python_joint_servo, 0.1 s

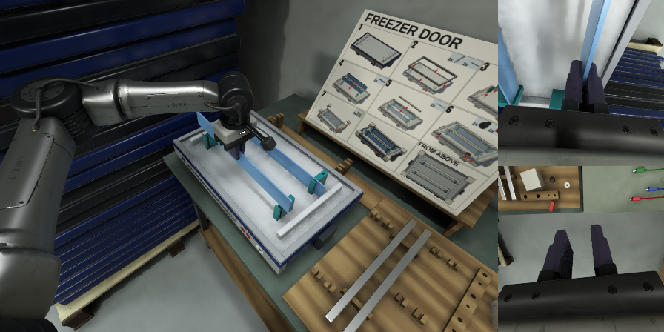R joints 122 78 -74 141 111 -104 66, 303 -321 383, 39 0 -92, -1 -100 0, 25. L joints 101 62 -103 99 -87 87 118, 521 390 178, 0 3 -100, -99 14 0, 3. Torso joints 306. Base. Head 44 48. Camera 217 54 625, 48 46 -74, 69 -72 0
right.servo_j([2.127, 1.358, -1.291, 2.458, 1.932, -1.816, 1.153])
right.gripper.move(0.025)
left.servo_j([1.771, 1.084, -1.797, 1.727, -1.514, 1.527, 2.066])
left.gripper.move(0.003)
torso.move(0.306)
base.move(0.000, 0.000, 0.000)
head.move(0.761, 0.840)

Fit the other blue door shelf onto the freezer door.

left.servo_j([1.766, 1.086, -1.798, 1.729, -1.518, 1.521, 2.065])
left.gripper.move(0.000)
head.move(0.759, 0.840)
